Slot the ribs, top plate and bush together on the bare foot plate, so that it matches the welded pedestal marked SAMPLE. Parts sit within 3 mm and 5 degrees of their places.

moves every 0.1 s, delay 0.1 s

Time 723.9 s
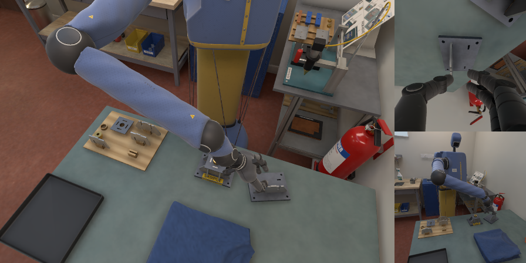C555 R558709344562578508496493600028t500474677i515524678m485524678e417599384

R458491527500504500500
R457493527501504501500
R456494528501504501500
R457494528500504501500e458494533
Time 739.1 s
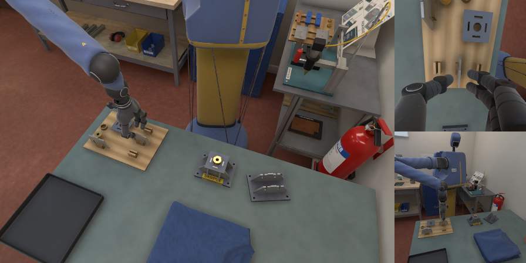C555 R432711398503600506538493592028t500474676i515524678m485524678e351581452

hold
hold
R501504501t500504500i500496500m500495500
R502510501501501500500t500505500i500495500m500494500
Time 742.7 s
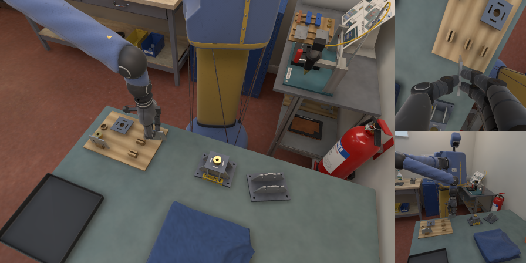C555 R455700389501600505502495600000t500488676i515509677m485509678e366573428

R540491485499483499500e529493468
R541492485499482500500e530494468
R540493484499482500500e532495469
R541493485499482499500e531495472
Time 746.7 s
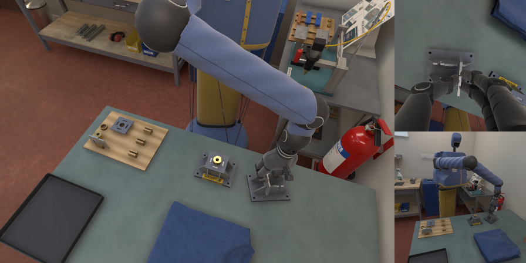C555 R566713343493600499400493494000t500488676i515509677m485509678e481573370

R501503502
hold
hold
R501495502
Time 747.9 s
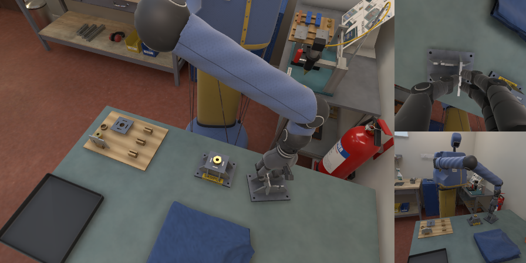C555 R566712343493600499400493494000t500488676i515509677m485509678e480572370

hold
hold
hold
hold
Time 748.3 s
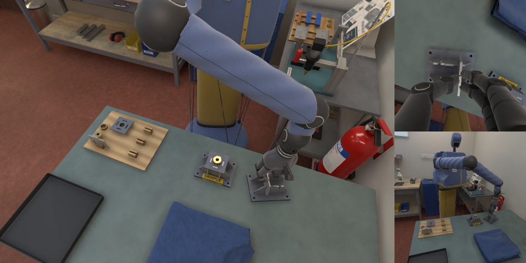C555 R566712343493600499400493494000t500488676i515509677m485509678e480572370

R501501501501501500500
R501504502503501500500
R501506502
R501506501
R501503501
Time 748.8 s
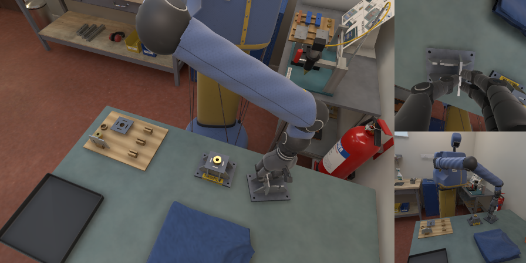C555 R566714343493600502400493495000t500488676i515509677m485509678e481574370

hold
hold
hold
R502504501
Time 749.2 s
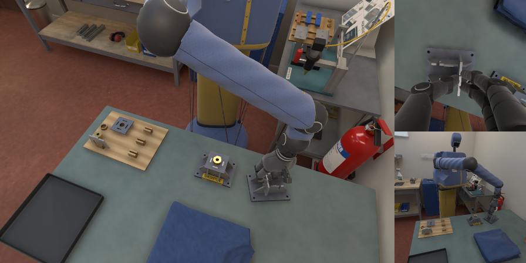C555 R566715343493600501400493495000t500488676i515509677m485509678e481575370

R502510501499500501500
R501511501
R501509501
R501506501
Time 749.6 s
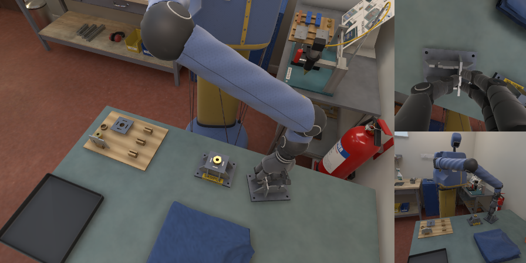C555 R566719343492600501400492495000t500488676i515509677m485509678e483577369

R501503501
R501501501
hold
hold
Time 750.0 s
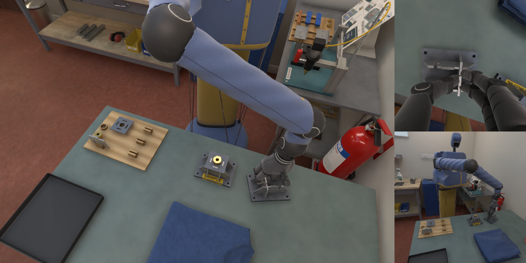C555 R566721343492600501400492495000t500488676i515509677m485509678e483579369

hold
Rt500513494i500490496m500489496
R501498501t500499500i500499500m500499500
Rt500499500i500501500m500501500
Rt500498500i500503500m500503500
R501499501t500497499i500504499m500504499
Rt500492500i500508500m500511500
Ri500511500m500513499
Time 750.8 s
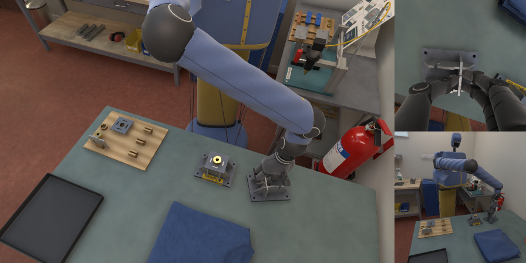C555 R566721343492600501400492495006t500484676i515513677m485512678e483579369

Ri500511501m500512500
R500495501t500495501i500511501m500509500
R501485501i500504500m500503500
R496477502500501500500t500497500m500499500
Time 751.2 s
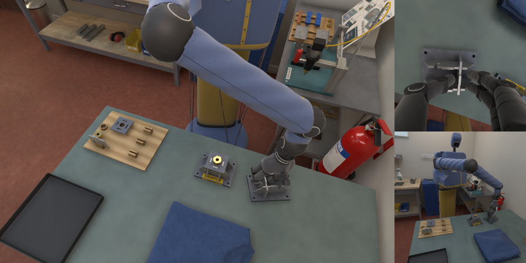C555 R566719343492600501400492495027t500476677i515526678m485526678e483578369

R482475507500505500500i500498500m500498500
R466478511500510499500
R454484514500514499500
R449490515500517499500e446494506
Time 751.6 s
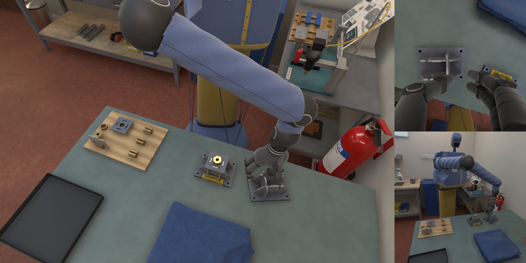C555 R555710346493600501400493505028t500474676i515525678m485525678e472572370

R449493515500518500500
R450493515500518500500
R450494516500518500500
R450495516500518500500
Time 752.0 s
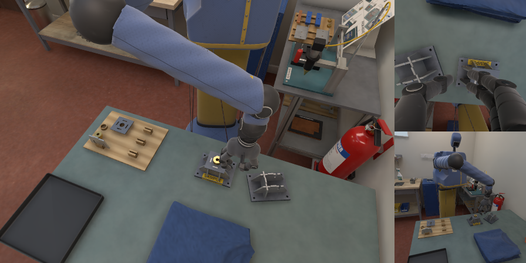C555 R533707353495600501405495532028t500474676i515524678m485525678e448570374

R449496516500517500500
R449496515500517500500e448500520
R449497515501518500500e449500522
R450497516501518500500e448501525
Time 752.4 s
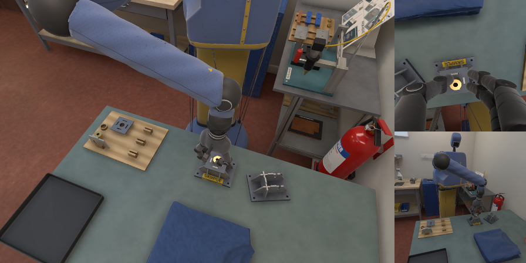C555 R510706359496600502417496556028t500474676i515524678m485525678e424570382

R449497516500518500500e448503528
R449498516500517500500e451502530
R449498516501517500500
R449497515501517500500
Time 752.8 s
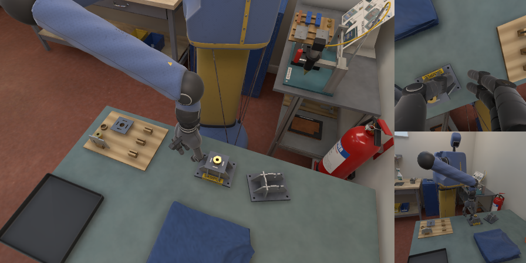C555 R487705366498600503435497576028t500474676i515524678m485525678e401570394

R449497515501518501500
R449499516500518501500
R450499516500517500500e459504541
R450499515501517500500e461503542
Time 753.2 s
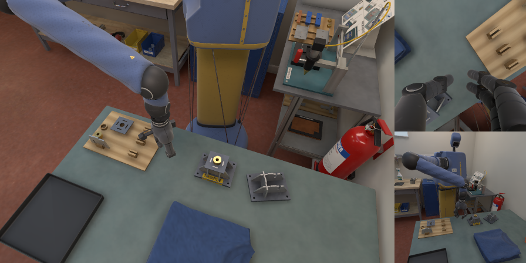C555 R464705372499600504457496590028t500474676i515524678m485525678e381572411

R450498515501517501500e463505543
R449499516501517501500e466507544
R449500516501517501500e467508546
R449500516501517500500e469508548
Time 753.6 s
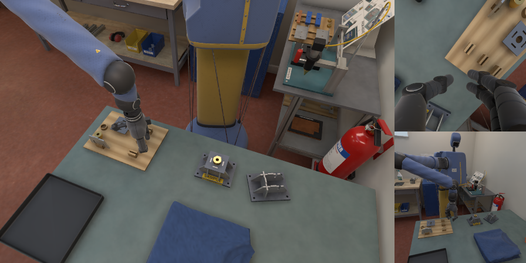C555 R442705379500600505482495598028t500474676i515524678m485525678e364573430

R449500516501517500500e472509548
R449500515501518501500e474510548
R450501515501518501500e478511546
R450501516501517501500e482510543
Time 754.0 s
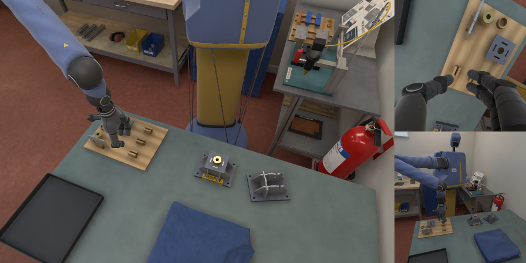C555 R419706385502600506509494599028t500474676i515524678m485525678e352577452

R450501515501516501500
R451503515501516501500
R455505514501513501500
R462505512501509501500
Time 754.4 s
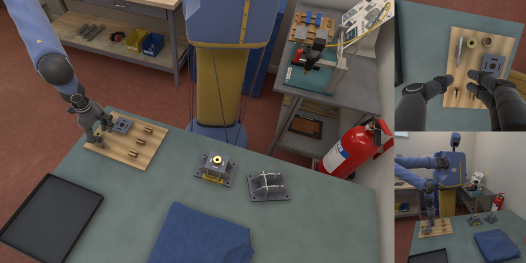C555 R397707392504600507533492594028t500474676i515524678m485525678e344582471

R474508508500505501500
R485508505
R495504502
R500500502500500501500
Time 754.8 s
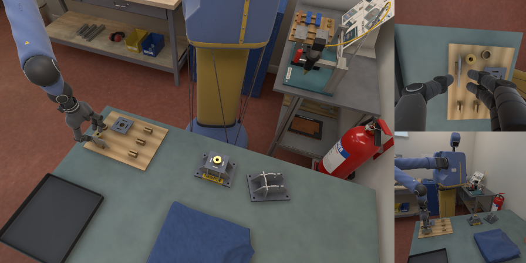C555 R386711394504600507539492592028t500474676i515524678m485525678e342585480

hold
hold
hold
R502504500t500501500i500499500m500499500
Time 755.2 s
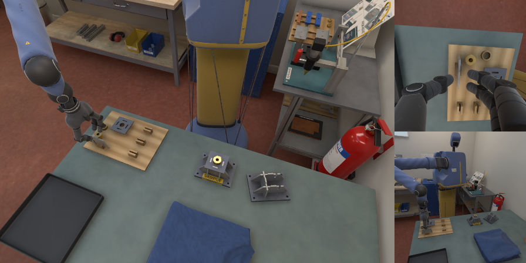C555 R386711395503600507539492592028t500474676i515524678m485525678e342585480

R502510500499500500500t500504500i500495500m500496500e502501495
R501514500m500496500
R501513500t500504500i500495500m500496500
R501510501t500504500i500495500m500496500e500507498
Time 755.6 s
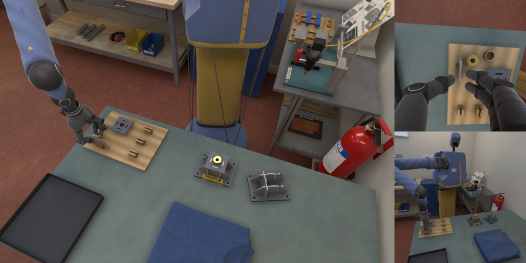C555 R386716394504600507539493592021t500478676i515520678m485521678e342585479

R501506501t500504500i500495500m500496500e500508500
Rt500504500i500495500m500496500e500507501
Rt500504500i500495500m500496500
Rt500504500i500495500m500496500
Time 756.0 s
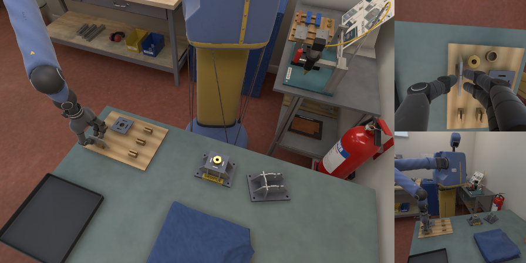C555 R386719394503600506539493592011t500483676i515515678m485517678e342588478

Rt500504500i500495500m500496500
Rt500504500i500495500m500496500
Rt500499500i500499500m500496500
Rt500499500i500500499m500495500
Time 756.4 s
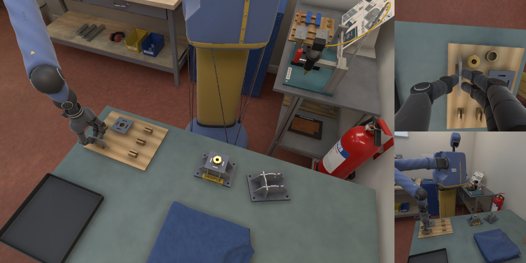C555 R386719394503600506539493592003t500486677i515511679m485512678e342588478

Rt500505498i500495498m500497499
Rt500516493i500487495m500491496
Rt500525487i500481491m500485492
R501497501t500527486i500479490m500481491
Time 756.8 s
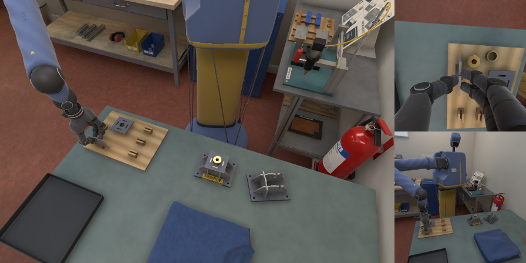C555 R386719394504600506539493592000t500487676i515509678m485510678e342588478

R501489501m500482491
R503480500
R512472498500502501500
R523469496500503501500i500479490
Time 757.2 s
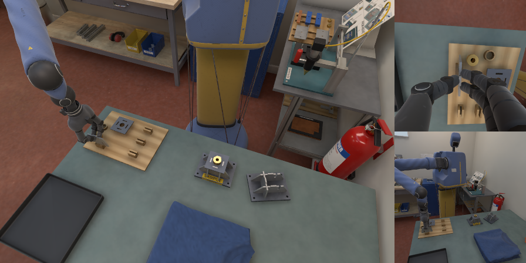C555 R387714394503600506539493592000t500488676i515509678m485510677e342587480

R536472492500506501500e505490481
R546477489500508500500e508489472
R550482488500509500500e511489466
R551485487500509500500
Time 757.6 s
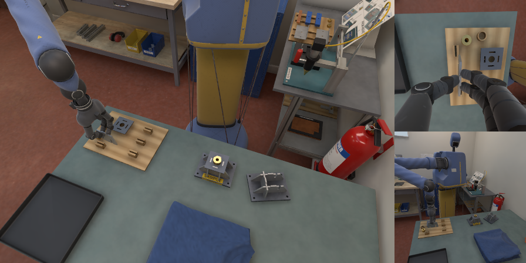C555 R403703390503600505548494587000t500488676i515509678m485510677e344583472

R552488488500509500500
R552490489500509500500
R552490488500509500500e518492459
R552491488500509500500e521492458
